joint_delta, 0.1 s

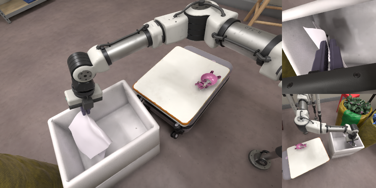R joints 23 85 -93 92 82 -67 86, 784 285 412, 17 30 -94, -25 -91 -34, 6. Torso joints 198. Camera 405 296 897, 45 -35 -82, -73 -68 -11

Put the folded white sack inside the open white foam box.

R500500500500500500500502
